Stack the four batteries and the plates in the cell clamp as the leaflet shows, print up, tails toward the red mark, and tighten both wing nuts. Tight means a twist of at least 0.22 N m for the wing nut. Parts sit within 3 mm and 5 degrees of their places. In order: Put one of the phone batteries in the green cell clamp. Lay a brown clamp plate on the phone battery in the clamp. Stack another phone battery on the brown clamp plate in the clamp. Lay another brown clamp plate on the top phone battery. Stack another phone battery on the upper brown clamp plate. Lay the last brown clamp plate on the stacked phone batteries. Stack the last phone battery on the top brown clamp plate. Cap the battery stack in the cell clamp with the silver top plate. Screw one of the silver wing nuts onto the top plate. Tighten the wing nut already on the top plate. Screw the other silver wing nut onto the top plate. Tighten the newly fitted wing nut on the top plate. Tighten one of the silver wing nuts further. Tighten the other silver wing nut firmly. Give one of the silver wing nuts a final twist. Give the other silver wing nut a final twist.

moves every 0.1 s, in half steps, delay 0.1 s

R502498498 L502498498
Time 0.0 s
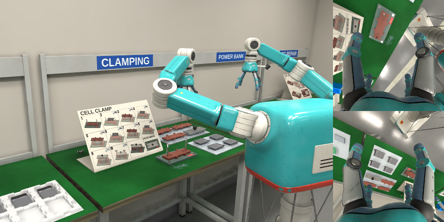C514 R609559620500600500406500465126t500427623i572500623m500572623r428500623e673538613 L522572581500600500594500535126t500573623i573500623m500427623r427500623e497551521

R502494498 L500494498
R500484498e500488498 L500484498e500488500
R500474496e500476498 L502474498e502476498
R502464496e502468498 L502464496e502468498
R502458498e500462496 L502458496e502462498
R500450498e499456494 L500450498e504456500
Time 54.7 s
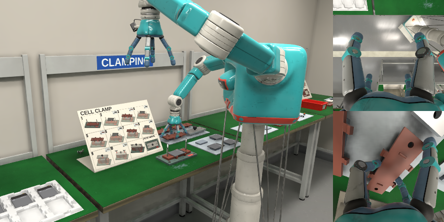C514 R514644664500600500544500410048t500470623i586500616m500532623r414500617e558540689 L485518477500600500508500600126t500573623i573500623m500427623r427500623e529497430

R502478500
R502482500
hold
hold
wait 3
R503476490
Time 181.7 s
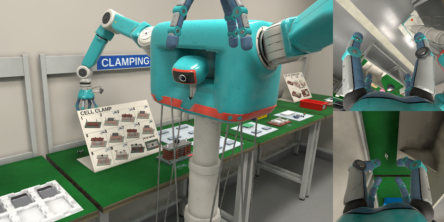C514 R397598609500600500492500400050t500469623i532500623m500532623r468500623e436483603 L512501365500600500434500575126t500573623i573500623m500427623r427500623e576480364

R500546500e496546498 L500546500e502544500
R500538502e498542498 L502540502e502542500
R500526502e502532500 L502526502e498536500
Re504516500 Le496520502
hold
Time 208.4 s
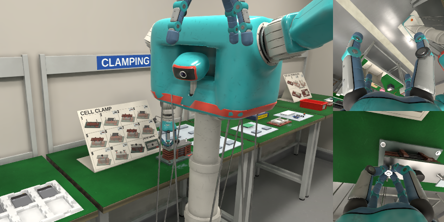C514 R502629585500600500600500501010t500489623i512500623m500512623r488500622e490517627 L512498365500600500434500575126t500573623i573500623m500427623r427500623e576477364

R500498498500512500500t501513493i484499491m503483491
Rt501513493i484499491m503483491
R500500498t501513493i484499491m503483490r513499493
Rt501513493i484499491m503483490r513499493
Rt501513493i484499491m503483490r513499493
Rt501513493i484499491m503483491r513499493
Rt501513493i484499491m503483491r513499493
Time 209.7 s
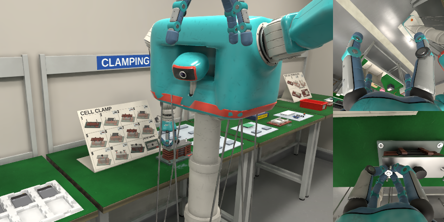C514 R502629585500600500600500491012t500488623i513500624m500513624r487500622e489518627 L512498365500600500434500575126t500573623i573500623m500427623r427500623e576477364

Rt500497500i503500500m500503500r497500500
Rt500497500i503500499m500504499r497500500
Rt500492500i509500499m500509499r491500500
Rt500484500i519500499m500516500r483500501
Ri518500499m500513500r487500501
Ri510500500
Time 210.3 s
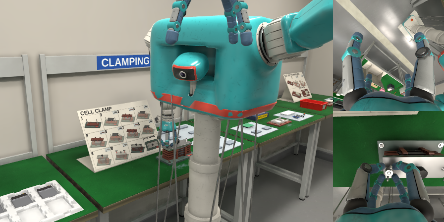C514 R502629585500600500600500491031t500478624i522500623m500522623r478500623e489518626 L512498365500600500434500575126t500573623i573500623m500427623r427500623e576477364

Ri502500501
hold
Ri499500500
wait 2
R500496500500478500500e466506498
R500496500500454500500e433514491
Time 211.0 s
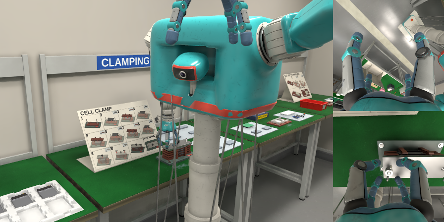C514 R502629585500600500600500491048t500469623i531500623m500530623r470500623e489518626 L512498365500600500434500575126t500573623i573500623m500427623r427500623e576477364

R500498500500430500500e412522483
R500498502500412500500
R500496502500404500500
R502496500500404500500
R500498500500404500500e456516483
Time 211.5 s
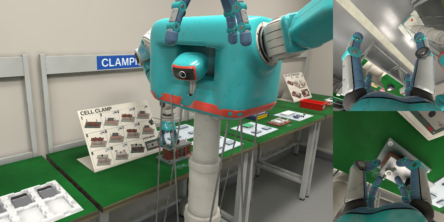C514 R503629585500600500582500557048t500469623i531500623m500531623r470500623e471522623 L511498364500600500434500575126t500573623i573500623m500427623r427500623e576477364

R500498500500402498500
R498496500500404498500
R500496500500402500500
R502498500500402500500
R500498500500404500500
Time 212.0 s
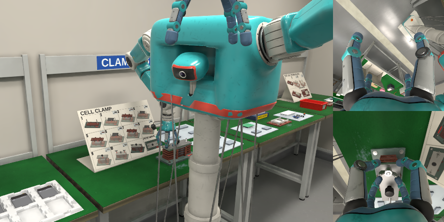C514 R502629585500600500503500600048t500469623i531500623m500531623r470500623e461526618 L511498364500600500434500575126t500573623i573500623m500427623r427500623e576477364

R498496502500402500500
R500496502500402500500
R500498500500402500500
R500498500500404500500
R502498500500402500500
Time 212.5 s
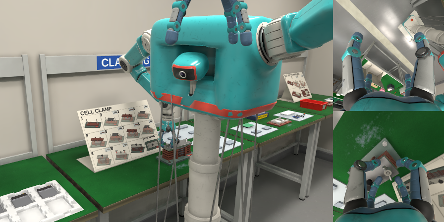C514 R502629585500600500422500562048t500469623i531500623m500531623r470500623e454530614 L512498364500600500434500575126t500573623i573500623m500427623r427500623e576477364

R502498500500402500500e471520473
R500498500500402500500e475518476
R500498500502404500500
R502496500502404500500
R502496500500402500500
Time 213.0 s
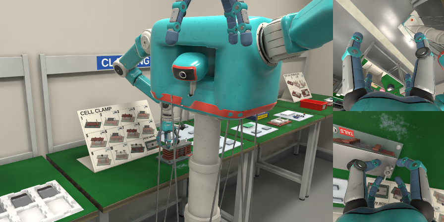C514 R502629585500600500403500474048t500469623i531500623m500531623r470500623e447535607 L512498364500600500434500575126t500573623i573500623m500427623r427500623e576477364

R500498500500402500500
R500498500500406500500
R500496500500424500500
R500496502500446500500e498500496
R502498500500470500500
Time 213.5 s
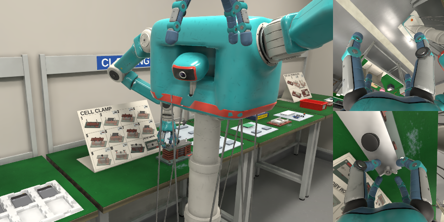C514 R502629585500600500457500410048t500469623i531500623m500531623r470500623e442539600 L511498364500600500434500575126t500573623i573500623m500427623r427500623e576477364

R502498502 L502496502
hold
hold
R500496500
hold
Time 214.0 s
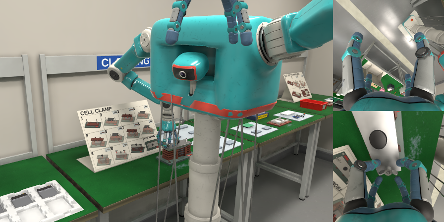C514 R502629585500600500470500405048t500469623i531500623m500531623r470500623e442539601 L512498364500600500434500575126t500573623i573500623m500427623r427500623e576477364

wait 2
R498498500t500505500i496500500m500495500r505500500
Rt500506500m500494500
Rt500506500i495500500r506500500
Rt500506500i495500500m500494500r506500500
Rt500506500i495500500m500494500r506500500
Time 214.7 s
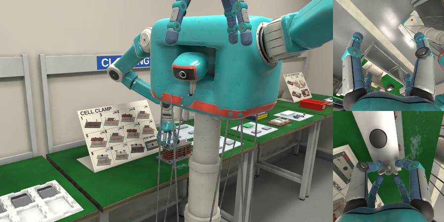C514 R502629585500600500469500405038t500475623i527500623m500526623r474500623e442539601 L512498365500600500434500575126t500573623i573500623m500427623r427500623e576477364

Rt500506500i495500500m500494500r506500500
Rt500506500i495500501m500494500r506500500
Rt500506500i495500500m500494500r506500500
Rt500506500i495500500m500494500r506500500
Rt500506500i494500500m500494500r506500500
